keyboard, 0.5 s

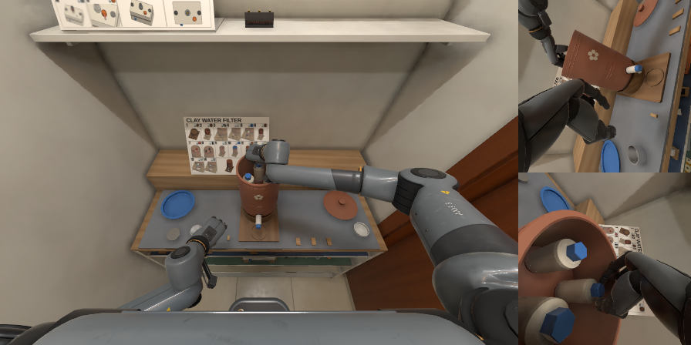R -3 543 518, 20 86 46, -89 -3 46, 15, tips 13 23 122, 25 65 124, 6 45 64, -14 43 56. L -165 624 238, -30 89 34, -58 11 -81, 20, tips 17 -21 124, 26 -72 125, 6 -44 74, -13 -40 66. Base. Head 0 50. Camera 876, 0 77 64, 100 0 0

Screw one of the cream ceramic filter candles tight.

R> a1 s3 q12 x3 thumb 1 3 0
